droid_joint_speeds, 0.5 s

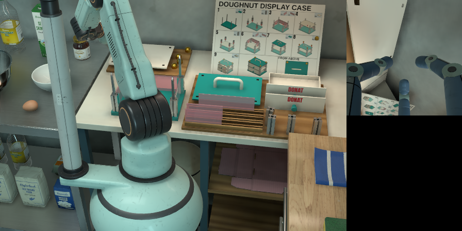R joints -37 31 102 85 -47 -46, 590 243 177, 82 -25 -52, 47 -23 85, 42, tips 0 -29 146, 25 14 147, -25 14 147. Torso joints 280. Base. Camera -1046 -285 1088, 77 16 -61, 17 -98 -3

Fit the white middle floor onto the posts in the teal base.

[-0.01, 0.04, -0.03, 0.19, -0.10, -0.15, 0.71, 0.000, 0.000, 0.000, 0.000, 0.000, 0.000, 0.000, 0.000, 0.000, 0.000, 0.000, 0.000, 0.000]
